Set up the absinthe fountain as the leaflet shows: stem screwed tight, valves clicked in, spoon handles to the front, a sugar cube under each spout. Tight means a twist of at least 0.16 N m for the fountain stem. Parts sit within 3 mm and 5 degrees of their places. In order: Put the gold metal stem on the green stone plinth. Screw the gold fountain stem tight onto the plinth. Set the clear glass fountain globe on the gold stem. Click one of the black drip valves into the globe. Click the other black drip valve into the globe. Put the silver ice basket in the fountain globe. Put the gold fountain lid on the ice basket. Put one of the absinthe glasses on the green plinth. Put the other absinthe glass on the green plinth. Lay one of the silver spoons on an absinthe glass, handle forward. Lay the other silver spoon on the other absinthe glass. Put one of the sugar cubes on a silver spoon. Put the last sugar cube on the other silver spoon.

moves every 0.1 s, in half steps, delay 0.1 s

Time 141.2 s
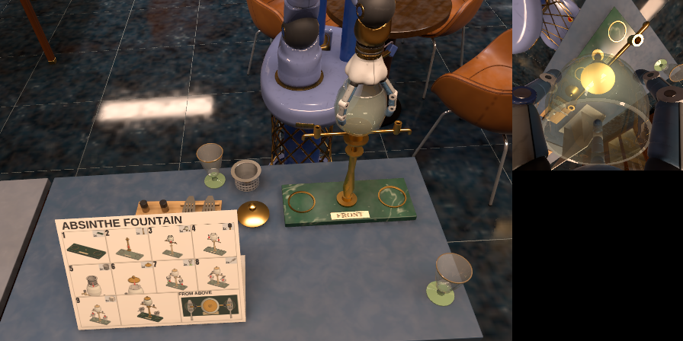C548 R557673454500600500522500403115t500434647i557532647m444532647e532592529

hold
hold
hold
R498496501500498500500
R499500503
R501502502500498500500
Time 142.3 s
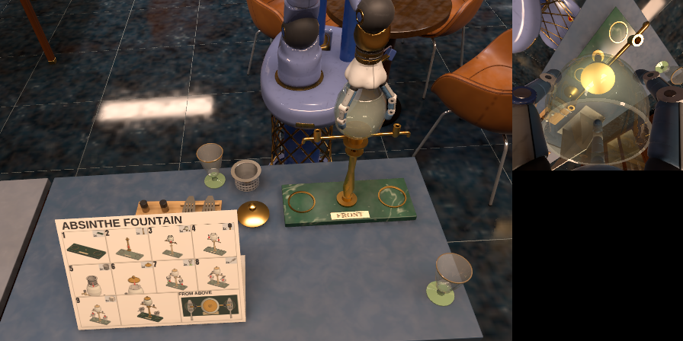C548 R557675454500600500524500403115t500434647i557532647m444532647e532592529

R501500502
R500502500
R500502500
R501502502
R501502502
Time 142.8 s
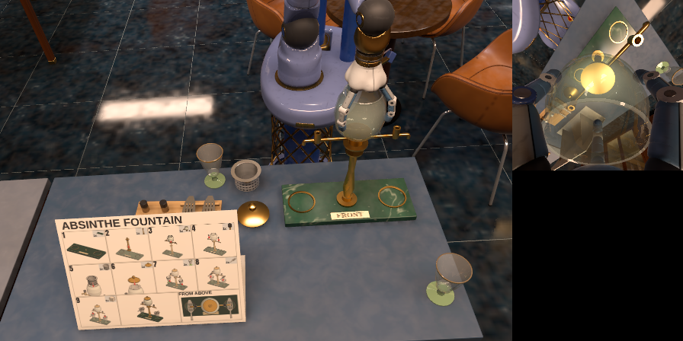C548 R558677455500600500524500403115t500434647i557532647m444532647e532592528

R500502500
R500502500
R498502501
R498502501
R498502501
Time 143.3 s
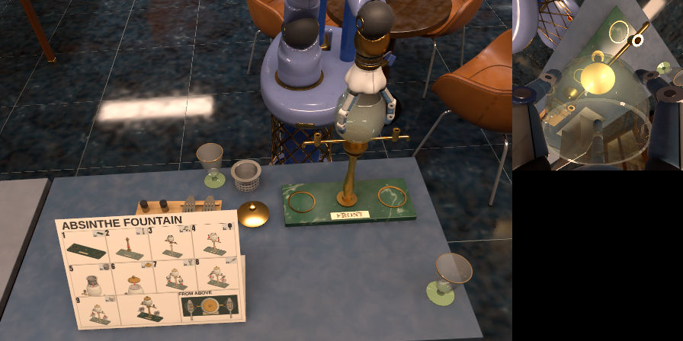C548 R558679454500600500524500403115t500434647i557532647m444532647e532592528

R500502500
R500502500
R501502502
R501502502
R500500500
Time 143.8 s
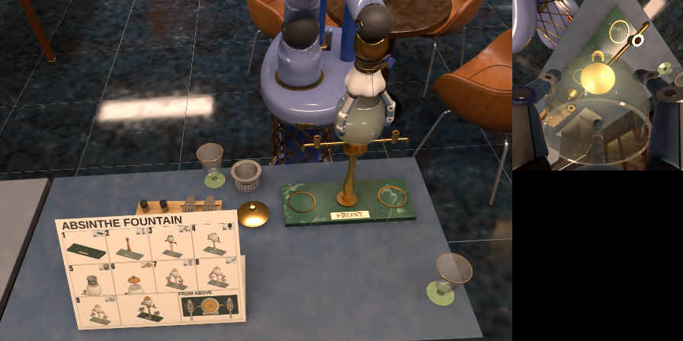C548 R558681454500600500524500403115t500434647i557532647m444532647e532592527

R498500501
R498502501
R498502501
R498502501
R499502503t500529499i459478494m540477494
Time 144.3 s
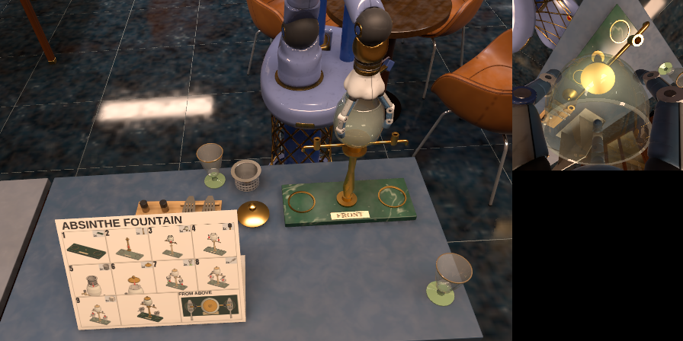C548 R557683454500600500524500403115t500434647i557532647m444532647e532592527

R499502503
R500496500
hold
hold
hold
